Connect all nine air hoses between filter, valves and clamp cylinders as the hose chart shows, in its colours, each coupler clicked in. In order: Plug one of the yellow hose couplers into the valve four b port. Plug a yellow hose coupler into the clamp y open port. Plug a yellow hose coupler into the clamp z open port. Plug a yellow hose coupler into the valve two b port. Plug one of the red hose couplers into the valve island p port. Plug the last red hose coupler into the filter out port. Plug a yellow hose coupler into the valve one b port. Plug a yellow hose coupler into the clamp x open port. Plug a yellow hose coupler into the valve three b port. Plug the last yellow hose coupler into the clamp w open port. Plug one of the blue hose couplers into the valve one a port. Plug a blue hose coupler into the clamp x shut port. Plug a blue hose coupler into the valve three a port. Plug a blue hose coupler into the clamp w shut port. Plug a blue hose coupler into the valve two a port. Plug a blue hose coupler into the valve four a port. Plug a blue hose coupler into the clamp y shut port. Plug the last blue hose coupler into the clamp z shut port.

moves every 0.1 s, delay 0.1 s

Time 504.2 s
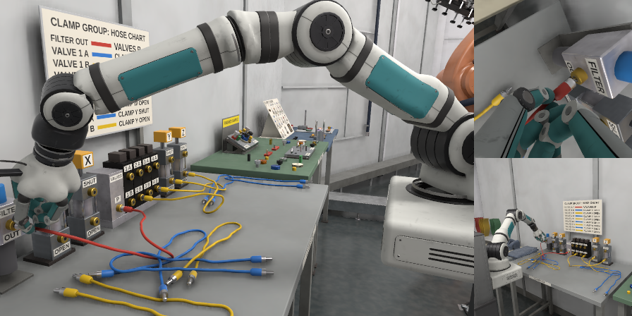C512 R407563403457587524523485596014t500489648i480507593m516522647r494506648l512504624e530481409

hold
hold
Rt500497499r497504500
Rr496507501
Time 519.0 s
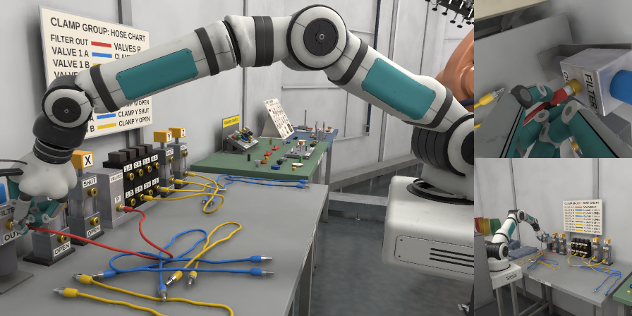C512 R403564405455588515505485599017t500486648i480507593m515522647r493506646l512504624e529483412

R500498501t500525485r511497496
R501499501t500527483r515495494
R502499502t500526482r517492491
R503499504r516490489
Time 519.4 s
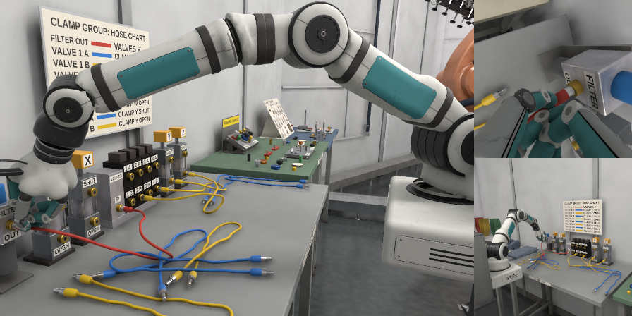C512 R404563404455588515505486599013t500496645i480507593m515522647r494512649l512504624e530481411

R503500504
R503500504
Rt500490504
Rt500485504r512488489
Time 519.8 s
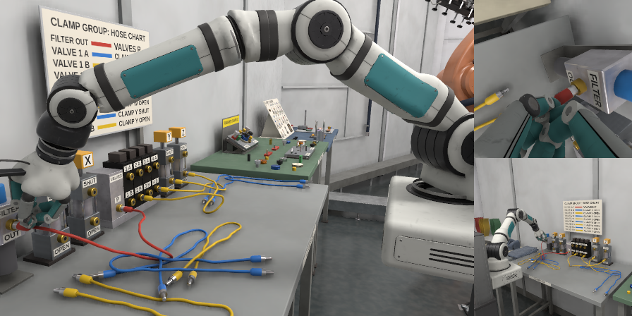C512 R405563403454588515505486599012t500502641i480507593m515522647r499514648l513504624e531480411

Rr512489490
Rt500486504
Rt500491501
Rt500506496
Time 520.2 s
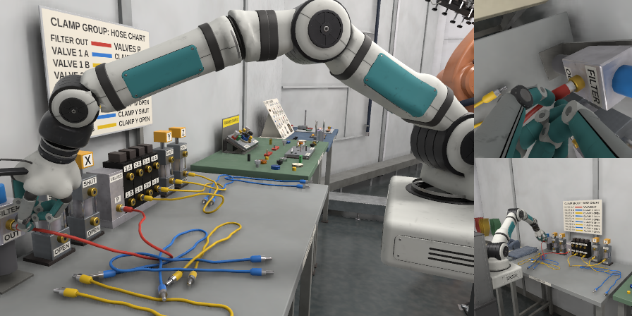C512 R405564405454588515505485599018t500486645i480507593m515522647r510504639l513503623e531480412

Rt500501497r485502504
Rt500504496
Rt500501498r484501504
Rr483503504
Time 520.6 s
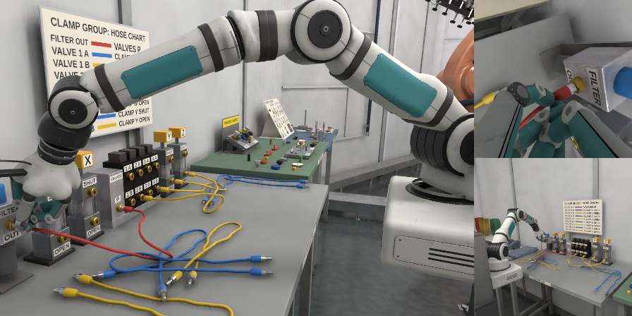C512 R405564404454588515505485599012t500489641i480507593m515522647r498505642l513504624e531480411

Rr489509505
Rr495509504
Rr501506503
hold
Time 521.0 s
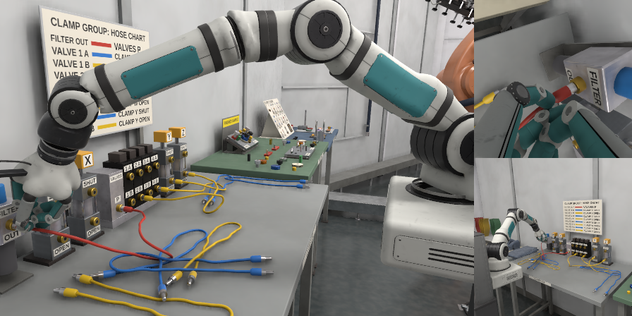C512 R405564404454588515505485599019t500490640i480507593m515522647r488512647l512504624e531480411

Rr502500500
Rt500499501
hold
Rt500499501
Rt500499501
Rt500499501
R502497501t500499502
R502495501t500499502
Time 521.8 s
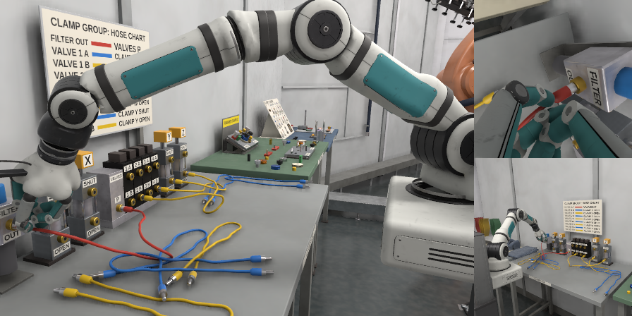C512 R405564404454588515505485599020t500489642i480507593m515522647r490513647l512504624e531480411

R503493500t500498502
R504490499t500498502
R506487499
R509485498t500499501
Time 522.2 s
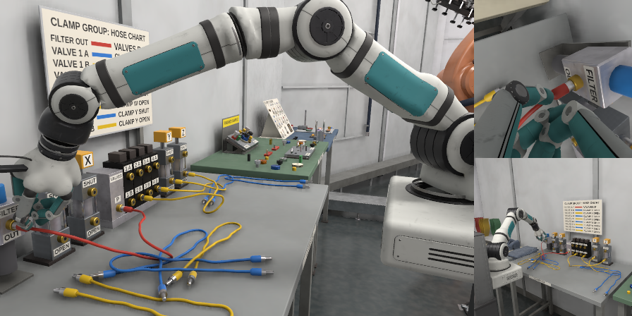C512 R406561404454587515505485599021t500487645i480507593m515522647r490513647l512504624e532477412

R512484497t500499501
R515484498501499499500t500499501
R517487503501497497500t500498501
R518493509502494495500
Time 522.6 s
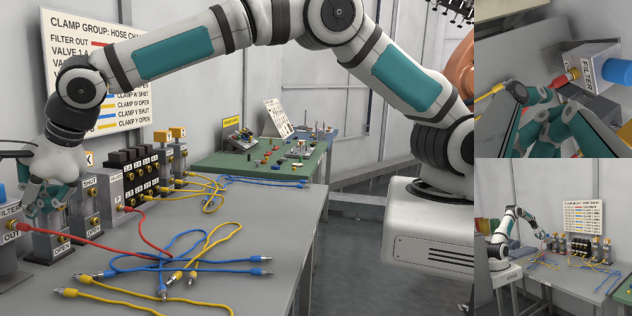C512 R411554403455588516503484599022t500485646i480507593m515522647r490513647l512504624e537471412

R517501517503491493500
R516506522503489492500
R516509525503487491500
R516510526503485491500
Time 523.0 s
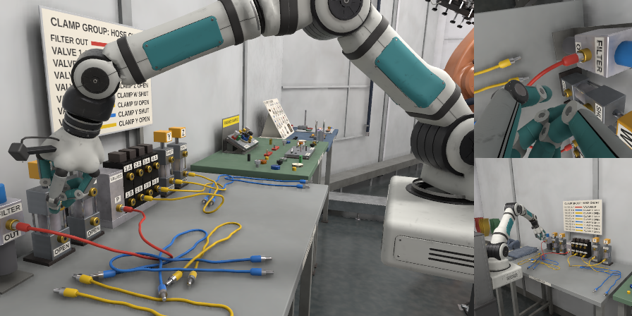C512 R418556410462592513487481597023t500484646i480507593m515522647r490513647l512504624e539468416

R516510525502485491500
R517510524501485491500
R517509523501485492500
R517508522500485492500
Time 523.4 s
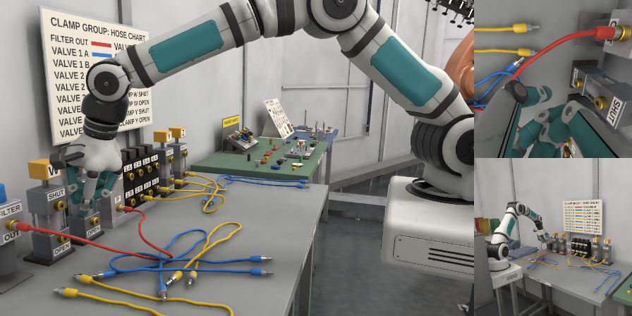C512 R425561421472596508462482591023t500484646i480507593m515522647r490513647l512504624e540467422

R517508521499484493500
R517507520498484494500
R518506519498484494500
R518506518497484495500
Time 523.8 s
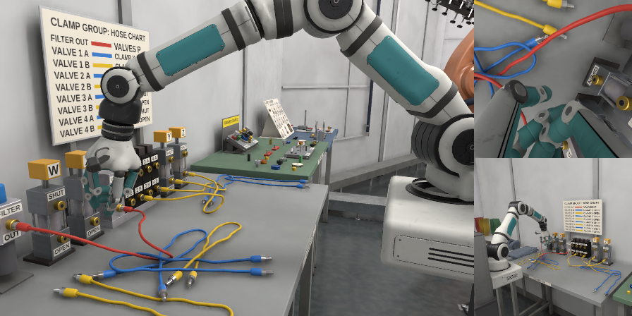C512 R432564429480598502443487581023t500484646i480507593m515522647r490513647l512504624e540466426

R517505517496484496500
R517504517496484496500
R517503516495484497500
R517503515495483498500
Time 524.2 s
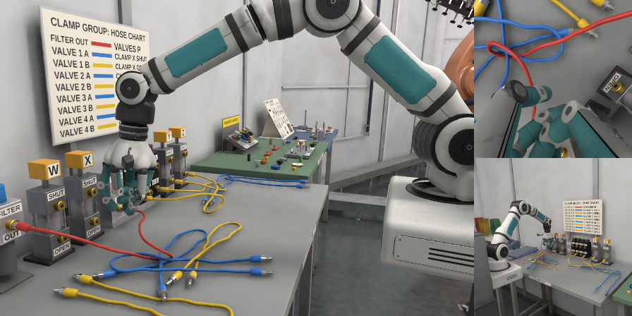C512 R440568437488599491422496562023t500484646i480507593m515522647r490513647l512504624e542465432

R517503515495483499500
R517502514494484500500
R517501513493484501500
R516501512493484502500
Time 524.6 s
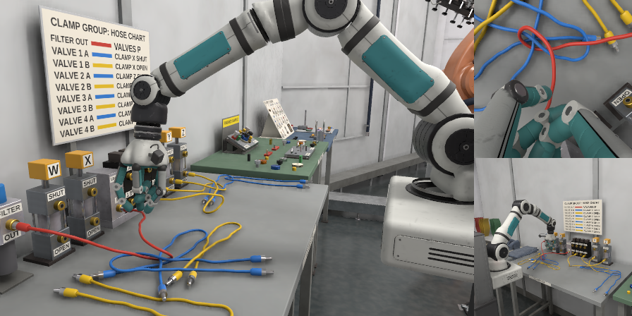C512 R447569442493598480409501541023t500484646i480507593m515522647r490513647l512504624e543464437

R515500512493484503500
R515500511493484503500
R514499511493485505500
R514499510493485506500
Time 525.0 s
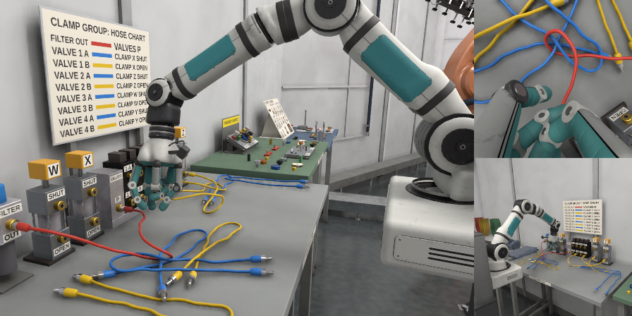C512 R453569446494595470402500520023t500484646i480507593m515522647r490513647l512504624e545464441

R514498510494486506500
R512499509494487506500
R510502508494488506500
R508506506495491506500
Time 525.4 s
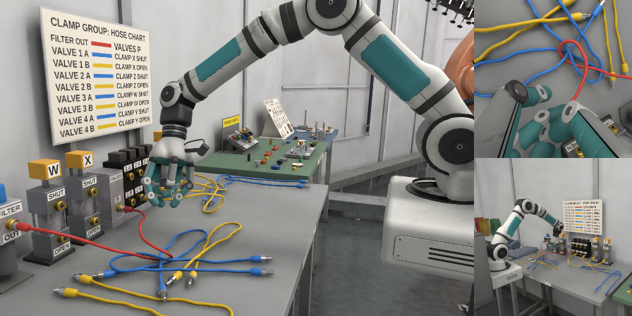C512 R459569450493590458400491497023t500484646i480507593m515522647r490513647l512504624e547464446

R506510504497495504500
R503514502499497502500
R502517501
R502518501
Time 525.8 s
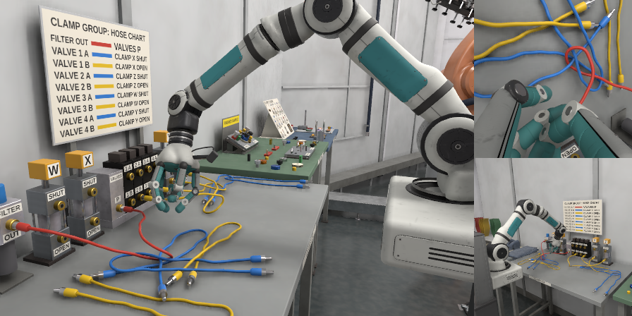C512 R460575452492588454402485490023t500484646i480507593m515522647r490513647l512504624e545466448

R502519501
R501518501
R501516500
R501512500
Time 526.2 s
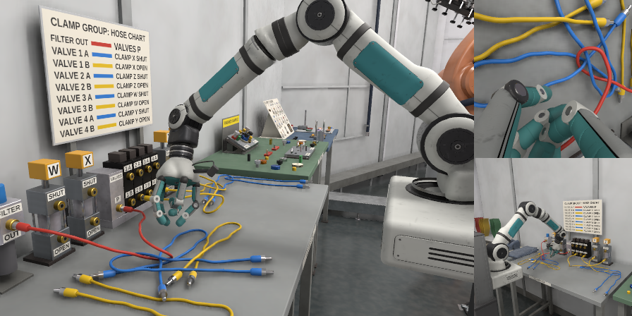C512 R460583452492588454402486490023t500484646i480507593m515522647r490513647l512504624e542469449

R502508500
R502504500
R501501501
hold
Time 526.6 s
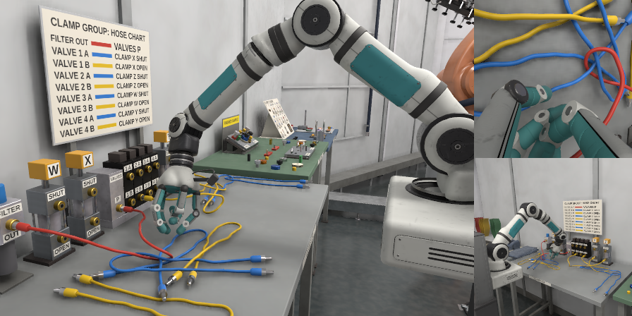C512 R461587452492588454402486490023t500484646i480507593m515522647r490513647l512504624e542470450

hold
R501500500500499500500
R501502500
R501504501500498500500
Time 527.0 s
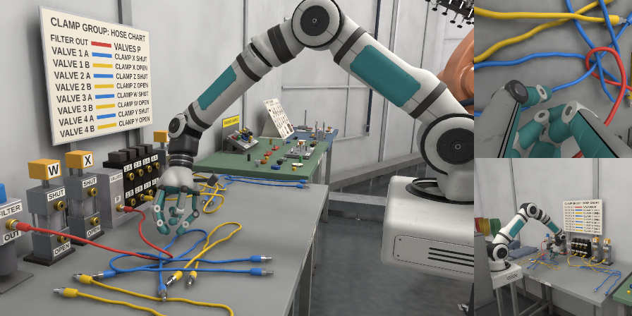C512 R460588452492589454402486489023t500484646i480507593m515522647r490513647l512504624e541471450

R501506501499497500500
R501507501499497500500
R501505501500498501500
R501504500
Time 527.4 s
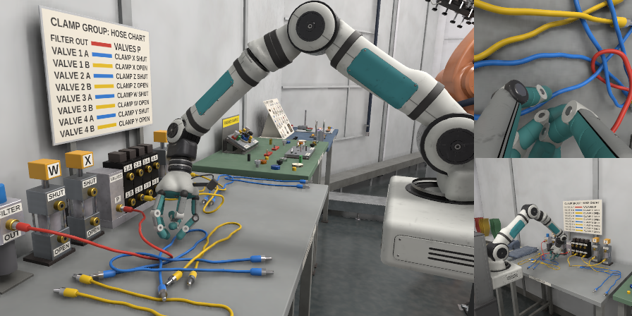C512 R460591452494588453402485485023t500484646i480507593m515522647r490513647l512504624e539473451

R501504500500499500500
R501503500
R501501500
hold
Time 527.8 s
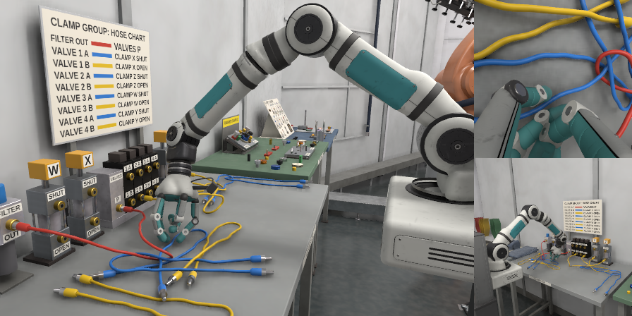C512 R460592452495588453402485484023t500484646i480507593m515522647r490513647l512504624e539474451

hold
R502500500
R502501500
hold
R501499501
hold
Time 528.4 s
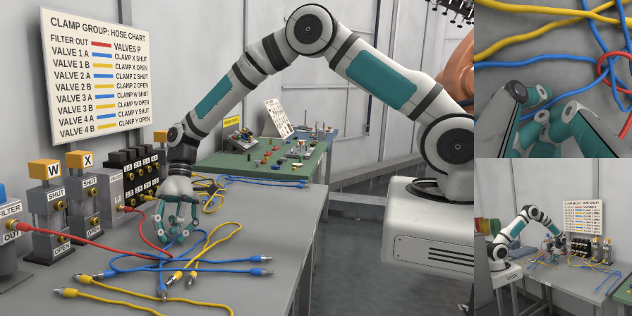C512 R460593452494588453402485484023t500484646i480507593m515522647r490513647l512504624e538474451

hold
Rt500510499r505493499
Rr506492498
Rr507492497
hold
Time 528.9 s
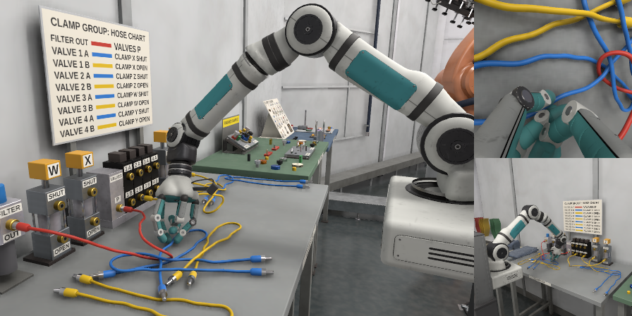C512 R460593452494588453402485484015t500491647i480507593m515522647r493509647l512504624e538474451

Rr504495497
R501499500
hold
Rt500504497
Rt500505497
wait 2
R502498503500501500500
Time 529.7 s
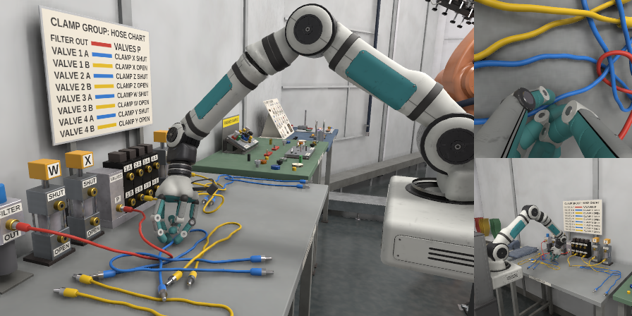C512 R460593452494588453402485484015t500490647i480507593m515522647r493508647l512504624e538474451

R503497506
R504496510500502500500
R505494513500503500500
R507493514500504500500
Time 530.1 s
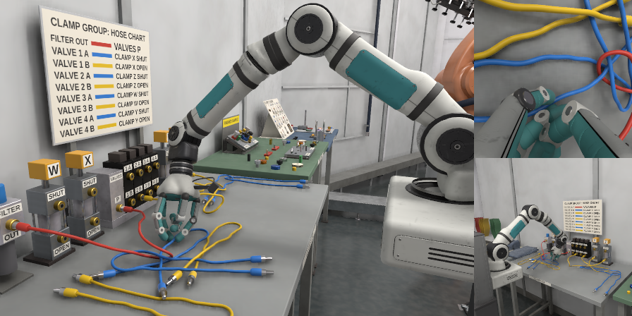C512 R461592455493588453402486486015t500490647i480507593m515522647r493508647l512504624e540474452

R508493514500505500500
R511494514500506500500
R513494513500507500500
R514494512500507500500
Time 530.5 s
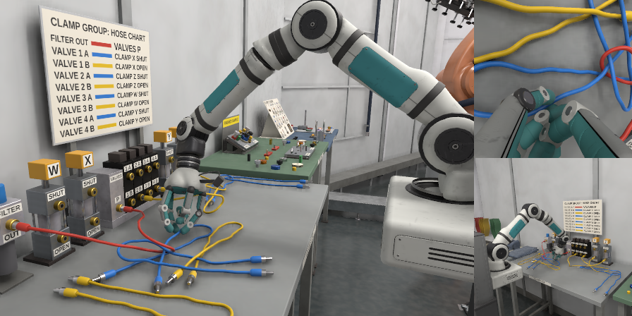C512 R465589461490588454401486495015t500490647i480507593m515522647r493508647l512504624e544470454

R514494511500506500500
R515495511500507500500
R515495511501507500500
R516495509500507500500
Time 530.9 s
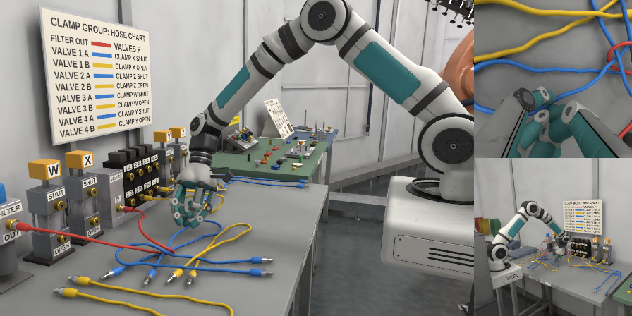C512 R471587466485588456401486505015t500490647i480507593m515522647r493508647l512504624e549466455

R516495508500507500500
R517496508500507500500
R517495507500507500500
R517495507500507500500
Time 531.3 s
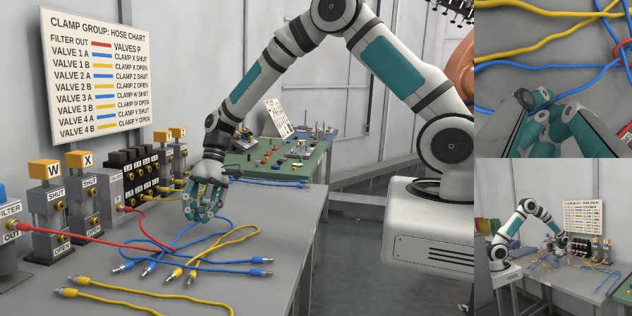C512 R477586469480588458402485516015t500490647i480507593m515522647r494508647l512504624e555461456

R517495506500507500500
R517496507500507500500
R517496506500507500500
R517496506500507500500
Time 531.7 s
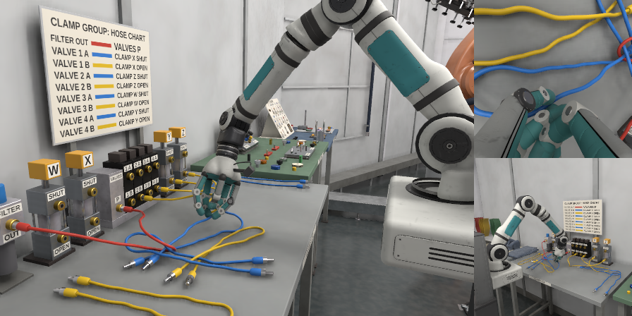C512 R484584472475588460405485527014t500491647i480507593m515522647r494508647l512504624e560457455

R518496506500507500500
R517496506500507499500
R515495506500506499500
R512496505500504500500
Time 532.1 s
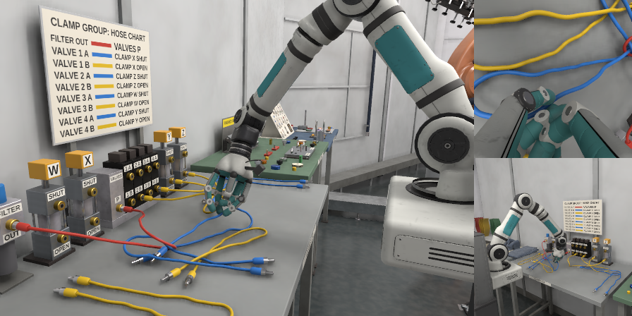C512 R491582475472588463408486537014t500491647i480507593m515522647r494508647l512504624e566454454

R508498503500503500500
R505499502
hold
hold
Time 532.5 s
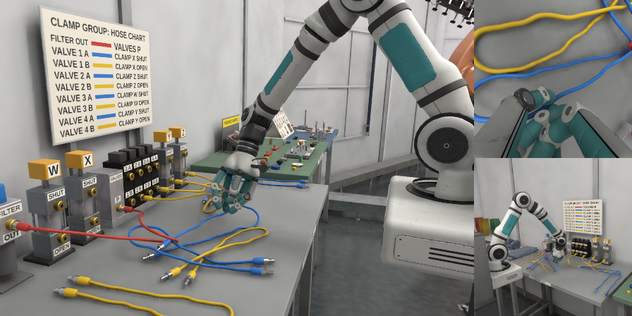C512 R494582476470588464410486540014t500491647i480507593m515522647r494508647l512504624e567453454

hold
hold
R499498498501500500500
R497496496502499499500
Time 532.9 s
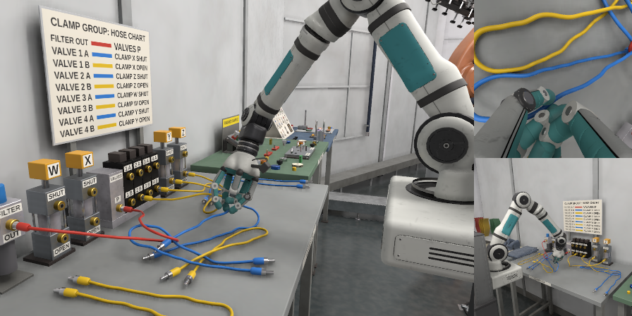C512 R494582476470588464409486540014t500491647i480507593m515522647r494508647l512504624e567453454

R494494493503498498500
R491492490505498497500
R489491487506498496500
R489491486505498496500
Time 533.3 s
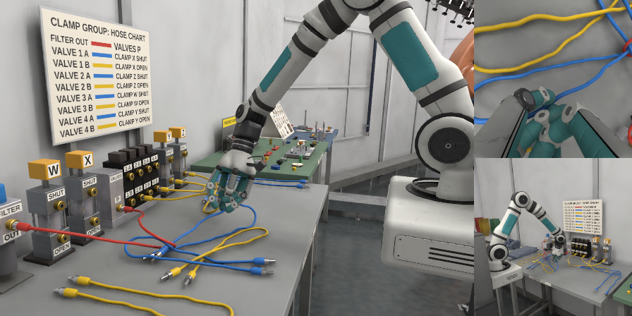C512 R490580472475592469408487537014t500491647i480507593m515522647r494508647l512504624e567451449

R489491487505497496500
R489491488506497496500
R489490488506497496500
R489490487506498496500
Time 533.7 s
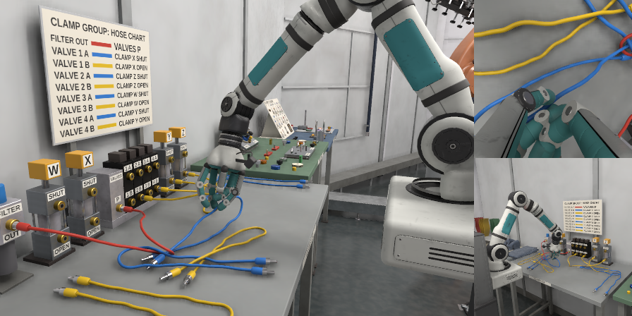C512 R485576467482595476406490532014t500491647i480507593m515522647r494508647l512504624e565451444

R490489487506498495500
R490488487507498495500
R490488488508498495500
R491488489508498496500
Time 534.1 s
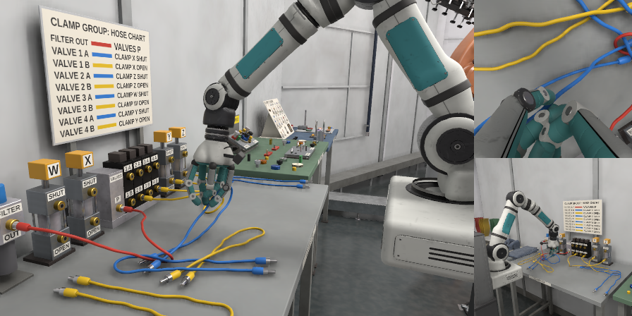C512 R481572462489598484404494529014t500491647i480507593m515522647r494508647l512504624e564451441

R491487488508498496500
R491487487508498495500
R491487488508497495500
R491488488507497495500
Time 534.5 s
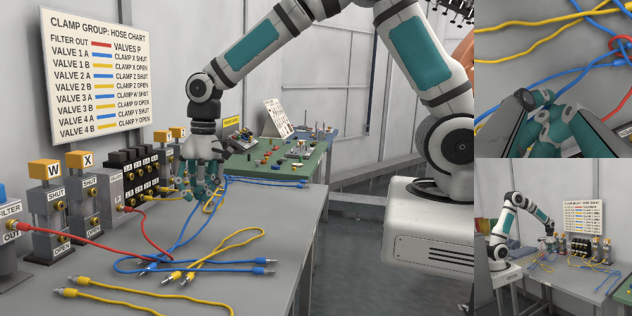C512 R476567457497600496403498525014t500491647i480507593m515522647r494508647l512504624e562451436

R492488489507498495500
R493490490507499496500
R495492492505499497500
R497494495503499498500
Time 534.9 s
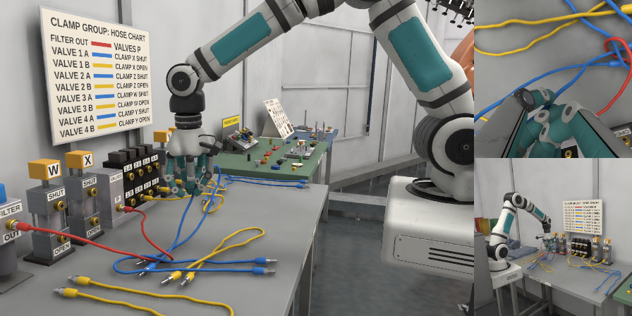C512 R472562451505600508402503522014t500491647i480507593m515522647r494508647l512504624e558452431

hold
hold
R502499500500500500500
hold
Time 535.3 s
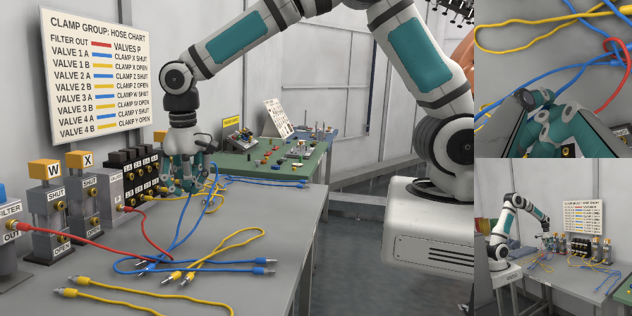C512 R471561451506599510402504521014t500491647i480507593m515522647r494508647l512504624e558453431

R501499500
hold
R501498500
R500496499501500500500
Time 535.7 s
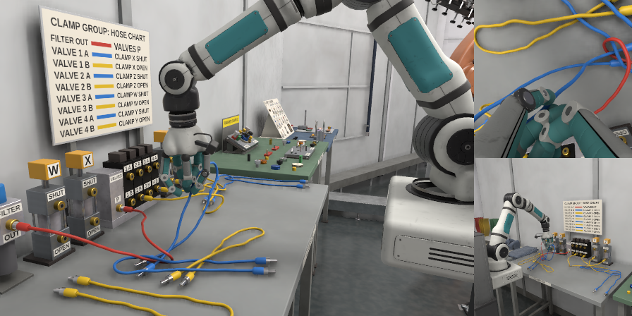C512 R471561450506599511402504521014t500491647i480507593m515522647r494508647l512504624e558453431

R499493497502500499500
R498490495502500498500
R497489494503500498500
R497489493503500499500
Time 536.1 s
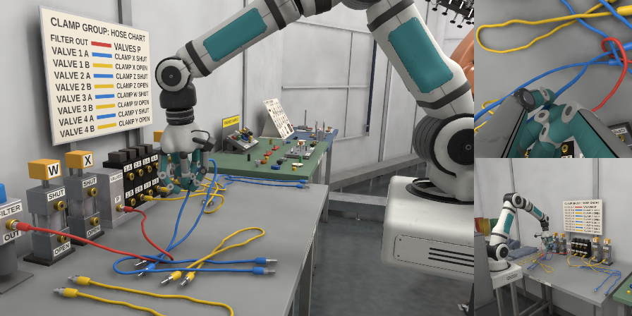C512 R470558449508599513402505521014t500491647i480507593m515522647r494508647l512504624e557453429

R498488494503500499500
R498487494503500498500
R497488493503500498500
R497490493503500498500
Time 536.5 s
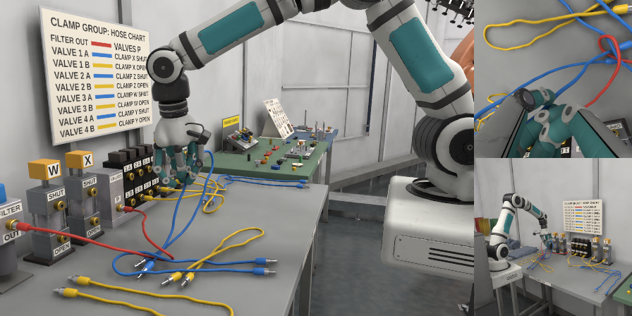C512 R468553446510598518403506522014t500491647i480507593m515522647r494508647l512504624e556453427

R497489494503500498500
R498488495503500499500
R499487496503500499500
R500486498503500498500
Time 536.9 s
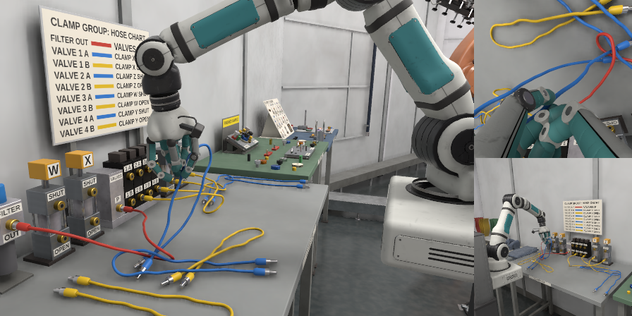C512 R467548443513597523403508522014t500491647i480507593m515522647r494508647l512504624e555454426

R500485500503500498500
R501486500502500499500
R502486500502500499500
R502486500503500498500
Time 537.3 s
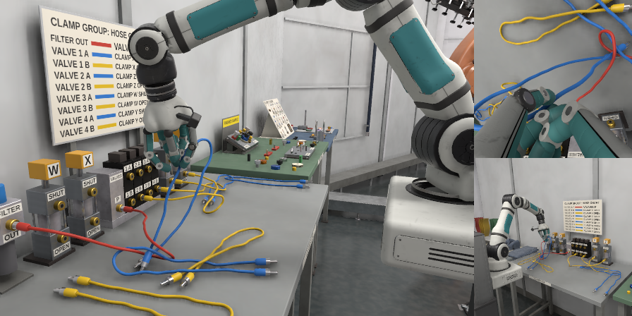C512 R466543443515595526403509522014t500491647i480507593m515522647r494508647l512504624e555454425

R501487500
R501490500502500500500
R502494501
R502497501
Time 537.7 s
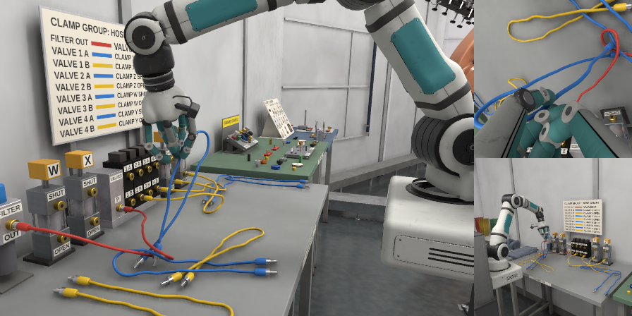C512 R466538443516594530403510523014t500491647i480507593m515522647r494508647l512504624e555454424

hold
hold
hold
hold
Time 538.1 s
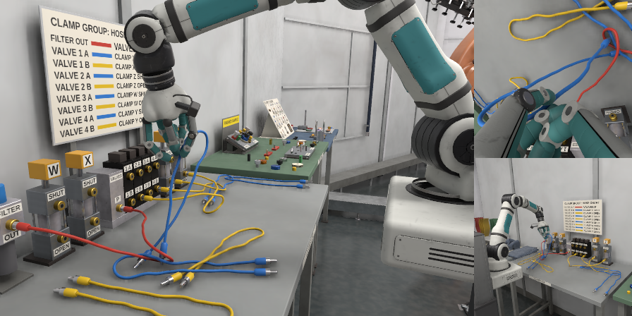C512 R466538443516594530403510523014t500491647i480507593m515522647r494508647l512504624e555454424

hold
hold
hold
hold
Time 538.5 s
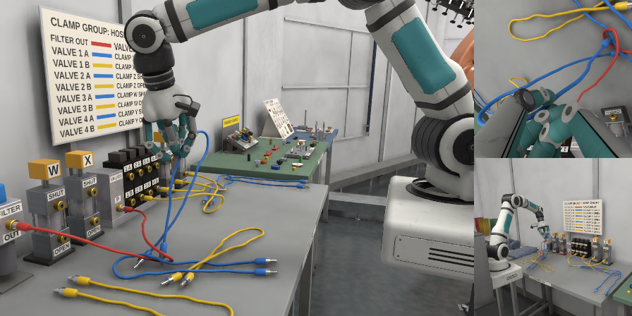C512 R466538443516594530403510523014t500491647i480507593m515522647r494508647l512504624e555454424

hold
hold
hold
hold
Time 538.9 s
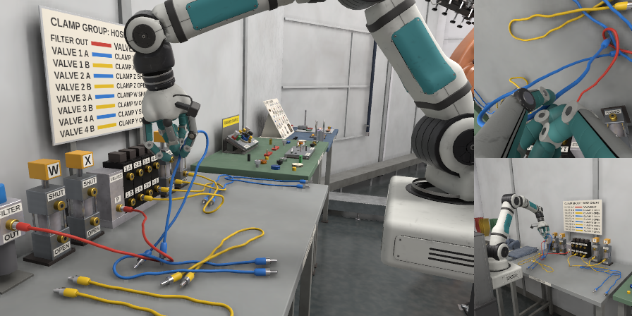C512 R466538443516594530403510523014t500491647i480507593m515522647r494508647l512504624e555454424

hold
hold
hold
hold
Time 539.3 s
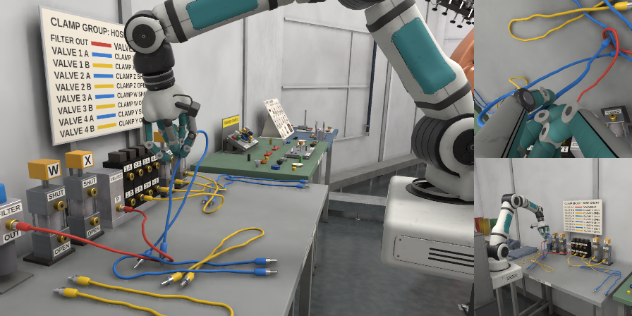C512 R466538443516594530403510523014t500491647i480507593m515522647r494508647l512504624e555454424

hold
hold
hold
hold
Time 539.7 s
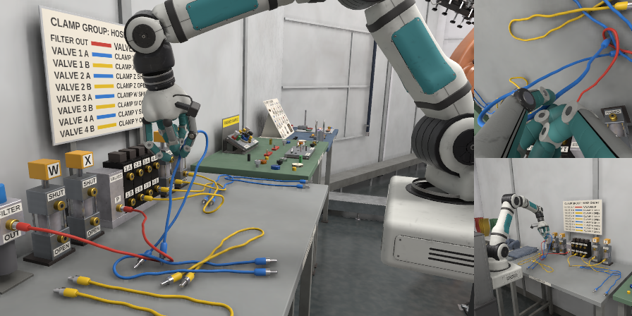C512 R466538443516594530403510523014t500491647i480507593m515522647r494508647l512504624e555454424

hold
hold
hold
hold
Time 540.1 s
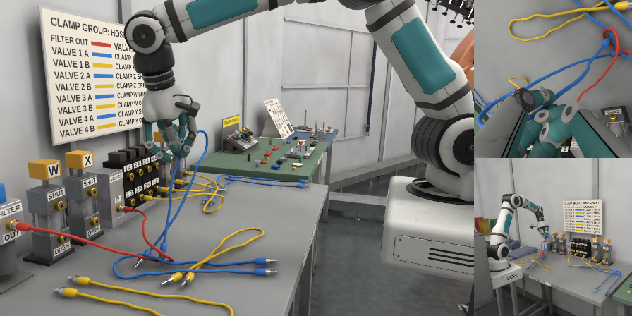C512 R466538443516594530403510523014t500491647i480507593m515522647r494508647l512504624e555454424

hold
hold
hold
hold
